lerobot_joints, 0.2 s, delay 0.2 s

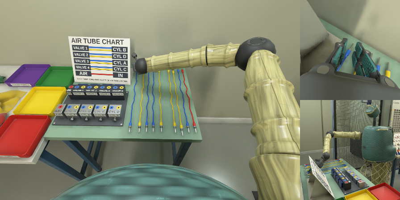R joints 96 19 66 92 33 49 90, 932 107 873, 78 23 -58, 29 -96 0, 25. Torso joints 605. Camera 128 1 1450, 65 1 -76, 2 -100 0
{"j1.pos": 95.5, "j2.pos": 18.7, "j3.pos": 66.1, "j4.pos": 91.7, "j5.pos": 33.3, "j6.pos": 48.7, "j7.pos": 89.7, "grip.pos": 22, "t1.pos": 604.9}

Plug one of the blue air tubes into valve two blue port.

{"j1.pos": 95.0, "j2.pos": 18.1, "j3.pos": 66.2, "j4.pos": 90.9, "j5.pos": 32.4, "j6.pos": 49.5, "j7.pos": 90.4, "grip.pos": 22, "t1.pos": 605.0}
